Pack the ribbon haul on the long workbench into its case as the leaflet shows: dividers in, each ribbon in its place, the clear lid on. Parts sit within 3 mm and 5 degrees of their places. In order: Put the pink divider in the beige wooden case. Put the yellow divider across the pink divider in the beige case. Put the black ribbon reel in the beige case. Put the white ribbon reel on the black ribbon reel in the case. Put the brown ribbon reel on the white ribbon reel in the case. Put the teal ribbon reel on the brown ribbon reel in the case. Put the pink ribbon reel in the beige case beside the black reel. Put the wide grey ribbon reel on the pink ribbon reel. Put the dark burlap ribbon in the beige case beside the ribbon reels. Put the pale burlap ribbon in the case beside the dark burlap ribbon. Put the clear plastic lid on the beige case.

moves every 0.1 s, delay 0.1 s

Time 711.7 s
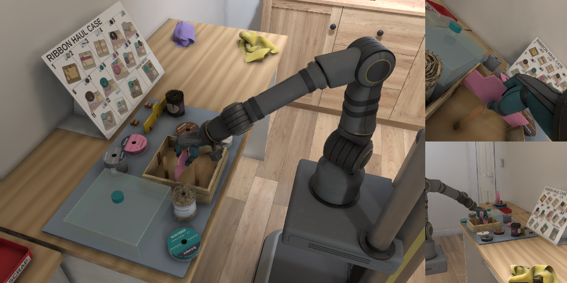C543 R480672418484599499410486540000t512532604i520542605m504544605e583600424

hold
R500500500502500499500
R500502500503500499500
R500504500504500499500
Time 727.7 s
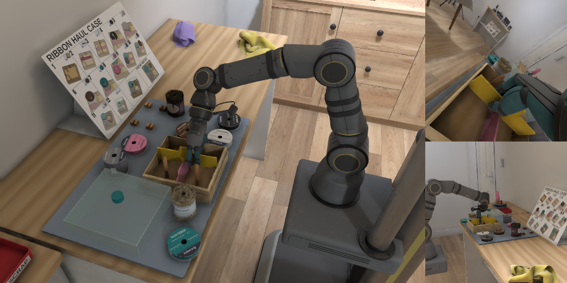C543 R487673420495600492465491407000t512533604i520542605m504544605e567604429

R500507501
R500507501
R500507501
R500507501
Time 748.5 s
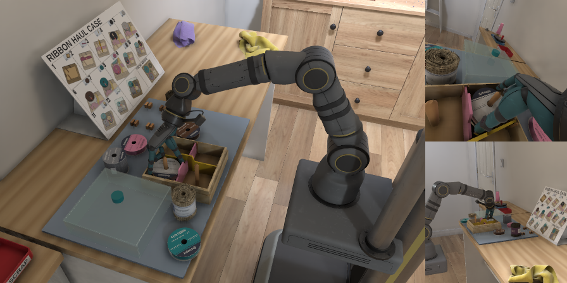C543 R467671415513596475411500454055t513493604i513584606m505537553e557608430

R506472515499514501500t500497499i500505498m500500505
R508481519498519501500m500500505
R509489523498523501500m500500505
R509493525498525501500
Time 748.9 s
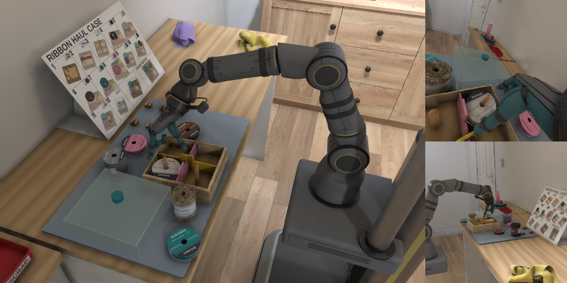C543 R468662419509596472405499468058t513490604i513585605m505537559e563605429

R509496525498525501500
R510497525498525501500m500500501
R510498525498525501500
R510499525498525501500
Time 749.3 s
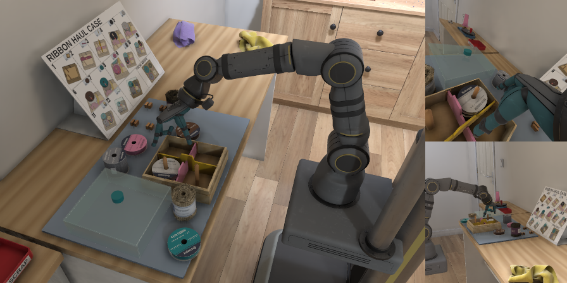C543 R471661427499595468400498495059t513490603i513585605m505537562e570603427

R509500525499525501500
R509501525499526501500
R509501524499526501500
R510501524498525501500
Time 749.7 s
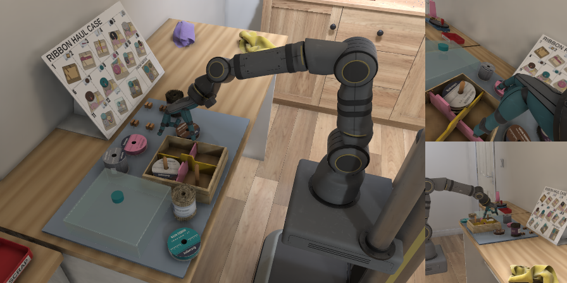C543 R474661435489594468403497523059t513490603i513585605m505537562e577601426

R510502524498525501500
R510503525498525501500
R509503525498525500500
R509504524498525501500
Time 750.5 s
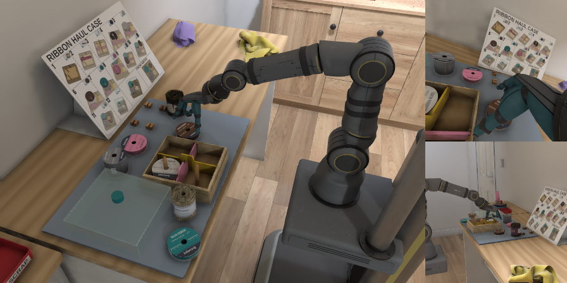C543 R479663450472593475429498570059t513490603i513585605m505537562e585600424

R508507523498526501500
R508508523498526501500
R508509522499525501500
R507510520499523501500
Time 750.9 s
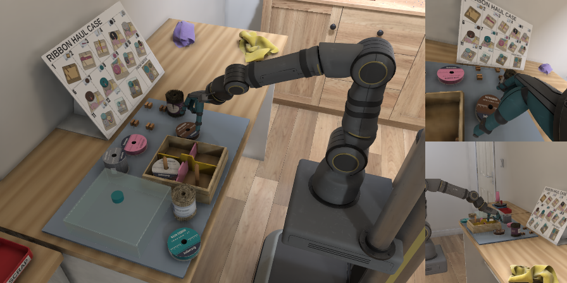C543 R482666457465592481451499587059t513490603i513585605m505537562e585600423

R506512517499520501500
R505513514499516501500
R503511509
hold
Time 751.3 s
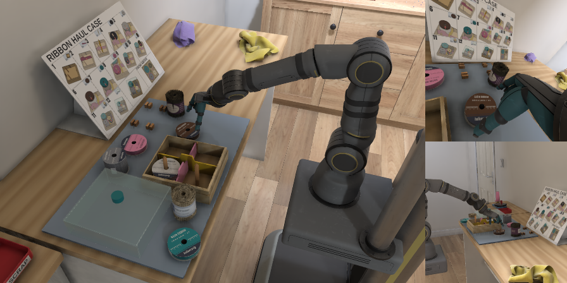C543 R484669462461591488468500595059t513490603i513585605m505537562e583600424

R500503502500502500500
hold
R500500501
hold
hold
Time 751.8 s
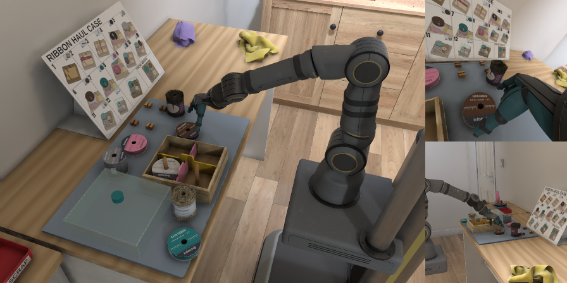C543 R484671463461591489473500596059t513490603i513585605m505537562e582600424

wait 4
R497507500
R494515499
R491522498
R489524497
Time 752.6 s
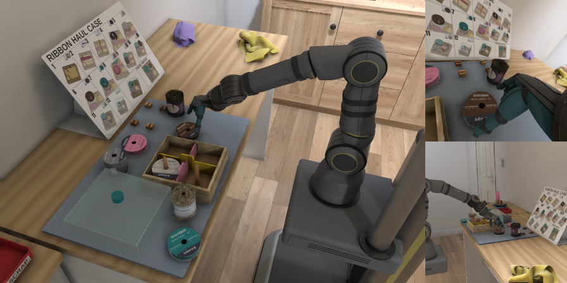C543 R483673462461591489473500596059t513490603i513585605m505537562e581600424

R490522498
R492518498t500507501i500498500
R495512499t500509501i500495500
R497507500t500508501i500497500
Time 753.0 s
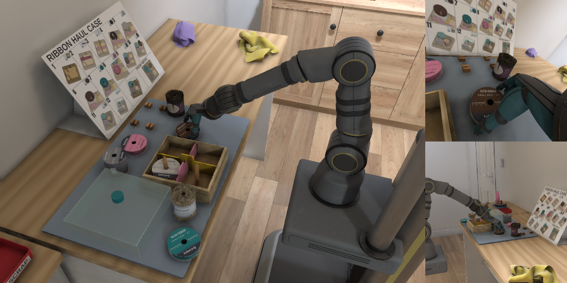C543 R480680462461591489473500596054t513494604i513582606m505537562e576601427

Rt500503501i500501500
Rt500510502i500495501m500500499
Rt500517502i500488502m500500497
Rt500519502i500484502
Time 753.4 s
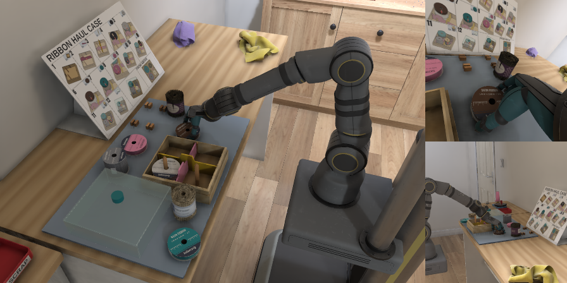C543 R480681461461591489473499596051t513496604i513582606m505537562e575601427

Rm500500497
Rm500500497
hold
Rm500500497
R499499501
R499488500
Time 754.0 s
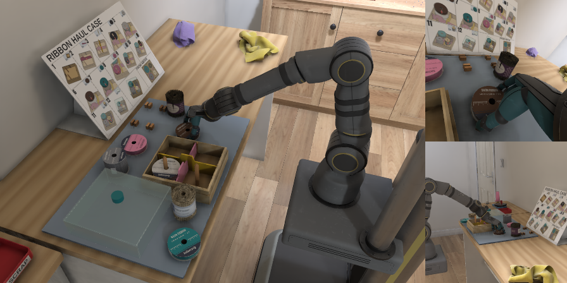C543 R480681461461591489473500596050t513496605i513581606m505537556e575601427

R499474497500499500500m500500498
R497457490500497500500
R496447482500495500500
R492444470500494500500m500501499
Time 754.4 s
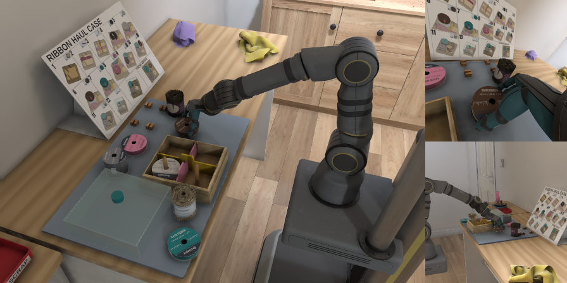C543 R479672460461591489471499596050t513497605i513581606m505537554e577601426

R489448459499493500500
R487456449499493500500
R485465441500493500500
R484475437500493500500
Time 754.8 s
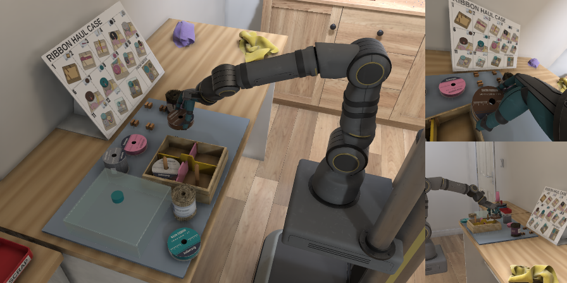C543 R476657447461591486465500594050t513497605i513581606m505538553e582600423

R484484435500493500500
R484494436500493500500
R485502440500493500500
R488509451
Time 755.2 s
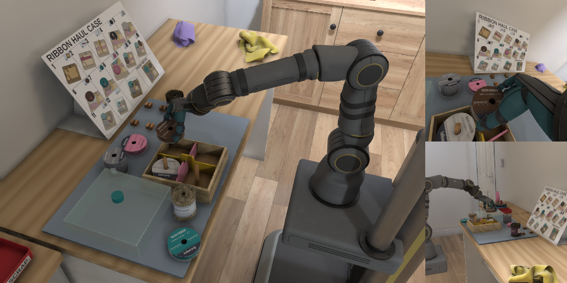C543 R471652427463591483458499591050t513497605i513581606m505538553e579600422

R491513465499496500500
R495512480
hold
hold
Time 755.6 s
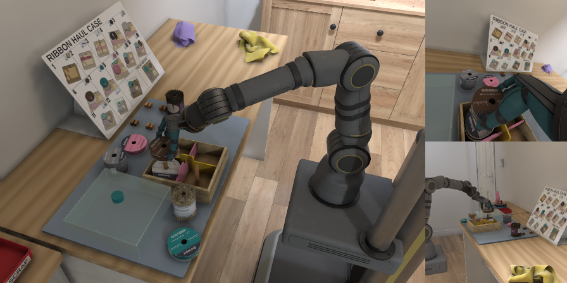C543 R468656416464591482454500589050t513497605i513581606m505538553e574601422

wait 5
R499500501
hold
hold
hold
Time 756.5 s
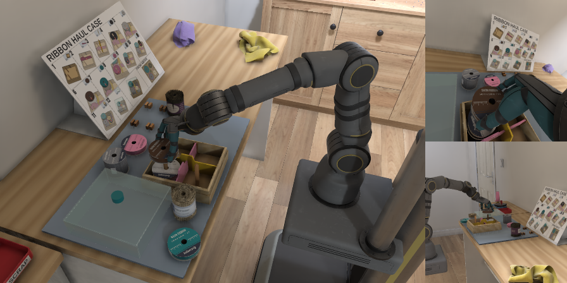C543 R467656415464591481454500589050t513497605i513581606m505538553e574602422

R500505501501500501500
R500511500
R500516500
R500519501
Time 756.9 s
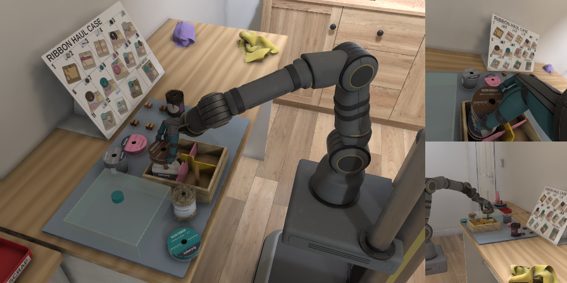C543 R467658415463591482454499589050t513497605i513581606m505538553e574602422

R500523501
R500527501
R500525501
R500521500t500513501i500488501
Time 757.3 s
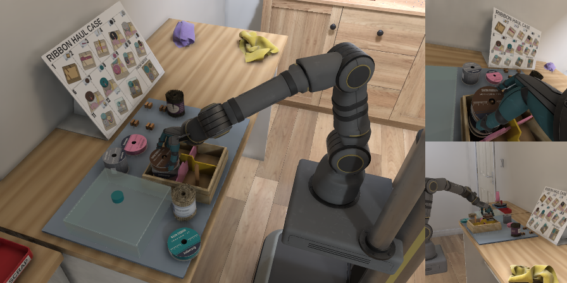C543 R467665415463591482454499589050t513497605i513581606m505538553e572602422

R500514501t500504501i500496501
Rt500499500i500501500
R500504501t500499500i500501500
Rt500499500i500501500
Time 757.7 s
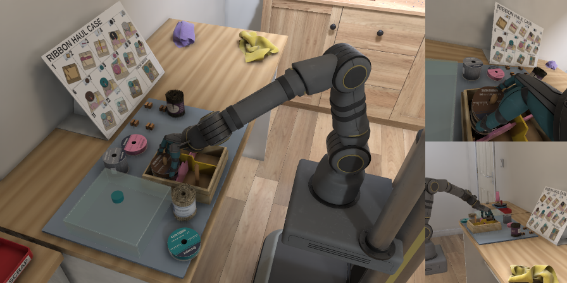C543 R467670415463591482454499589053t513495605i513583606m505538553e570602422

Rt500499500
Rt500499500
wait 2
R501487499
R502474495500499500500i500501500
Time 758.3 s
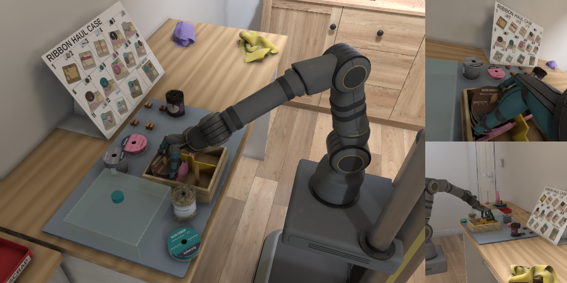C543 R467670415463591482454499589055t513493604i513584606m505538553e570602422

R507463481500496500500t500498499i500502499
R513461464500492500500t500497499i500503499m500499504
R519464449500489500500i500504499m500500505
R523471440500488499500m500500505
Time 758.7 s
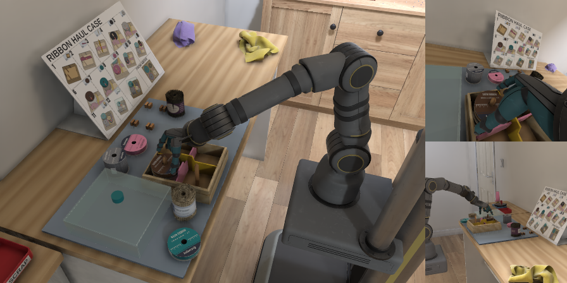C543 R469661410463591481451498587057t513492604i513585605m505537554e574601421

R525480434500487499500t500499500m500500505
R525488432499486499500t500499500i500501500m500499504
R525500432499486499500
R525512435499486500500m500500502
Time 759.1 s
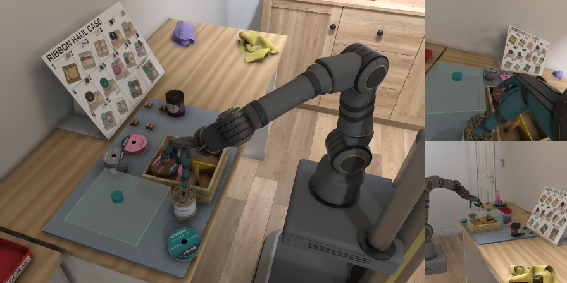C543 R476654390467591476440499580060t513490603i513588604m505537561e578601419

R521528443499487500500
R517540455499488500500
R511543470499490499500
R507539483499492499500
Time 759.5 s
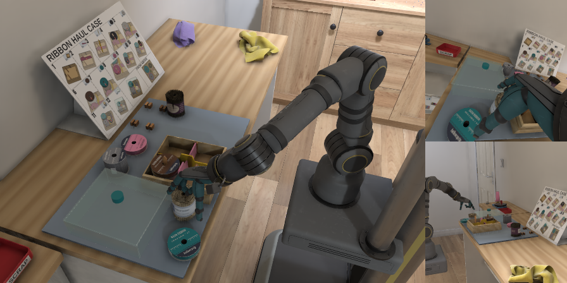C543 R483660371470591472429499570061t513489603i513589604m505537562e576601417

R504527493
hold
hold
hold
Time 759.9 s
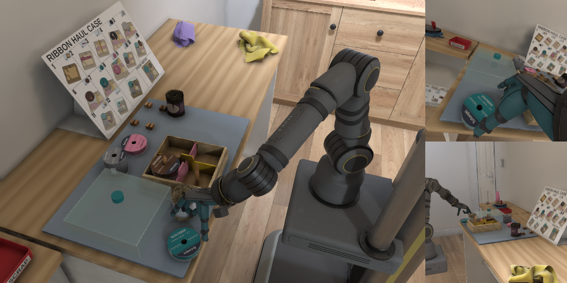C543 R485670367473591469424500565061t513489603i513589604m505537562e573602416

hold
hold
R497507498
R495514495
R493521493
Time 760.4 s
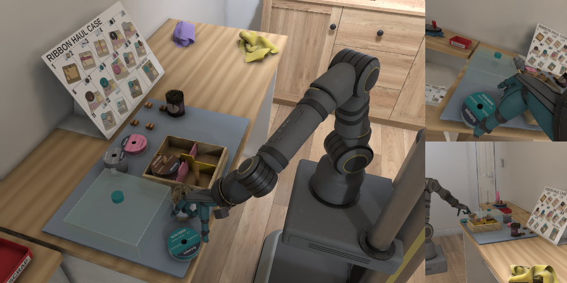C543 R485671367473591469424500565061t513489603i513589604m505537562e573602416

R493523492
R494521493
R495518495t500502501i500498501
R496512497t500508501i500492501
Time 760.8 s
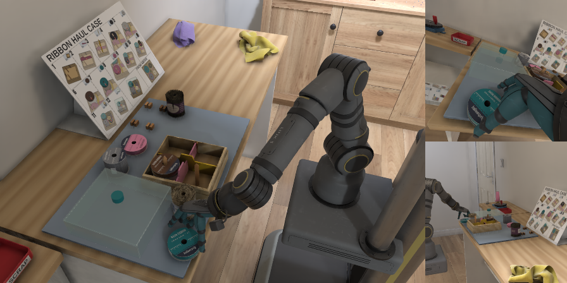C543 R483678364473591469424500565061t513489603i513589604m505537563e567604415

R497507499t500512501i500489501
Rt500504501i500498500
Rt500508503i500496501m500500498
Rt500514504i500489502m500500497
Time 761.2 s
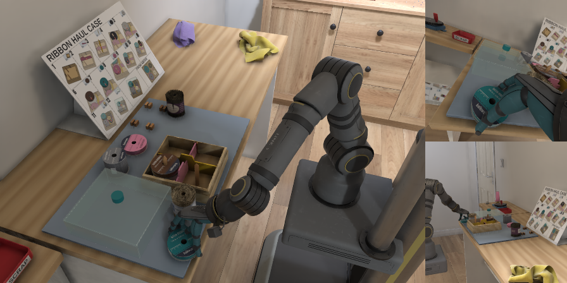C543 R482681363473591469424500565054t513493603i513582605m505537563e565605414

Rt500516503i500485503
Rt500516502i501484502m500500497
R500501501t500516502i501484502
Rm500500497
hold
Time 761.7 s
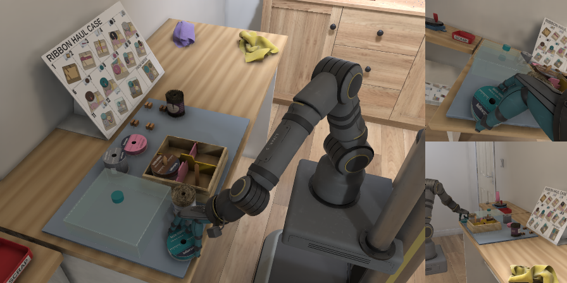C543 R482681363473591469424500565050t513496605i513581606m505537558e564605414

R500498501500500500500
R500486501500501500500m500500498
R499470503500503500500
R499451506500505500500
R498437511500507500500m500500498
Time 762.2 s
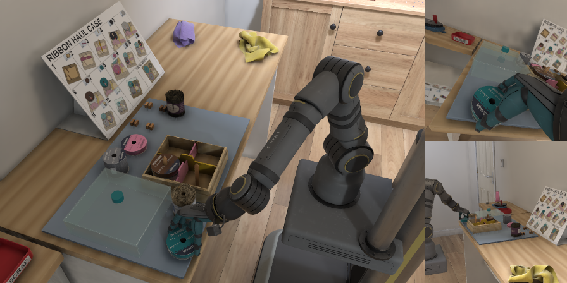C543 R481678363473591469425500566050t513496605i513581606m505537555e566605414

R496431518500509500500
R493431527500510500500
R490438538500511500500
R486448550500511500500
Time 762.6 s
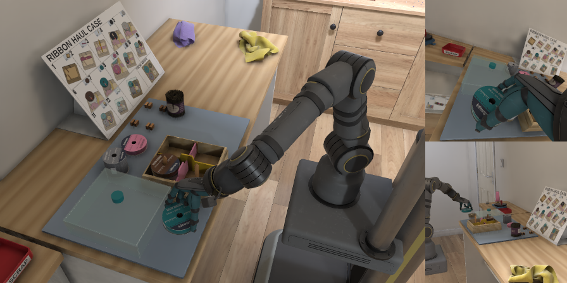C543 R480658368470591472431500572050t513496605i513581606m505537553e572602416

R484463560500511500500
R481478568500511500500
R480495571500511500500
R480507572500511500500
